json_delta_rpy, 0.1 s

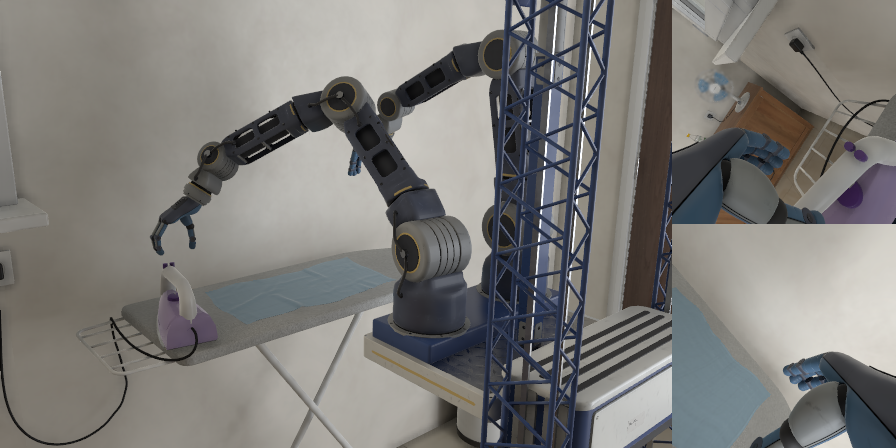R 652 -81 1196, 0 0 -100, 100 0 0, 81, tips 13 -10 103, 18 89 104, 3 90 105, -11 90 102. L 709 431 1082, 0 0 -100, -18 -98 0, 60, tips 13 -3 105, 18 -76 105, 3 -75 105, -10 -76 102. Camera -619 1012 1498, 76 -60 -25, -62 -79 0

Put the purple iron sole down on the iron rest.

{"right": {"position": {"x": 0.0, "y": 0.1, "z": 0.0}}, "left": {"position": {"x": 3.1, "y": -0.6, "z": -3.2}, "rotation": {"roll": 0.0, "pitch": 0.2, "yaw": 0.2}}}
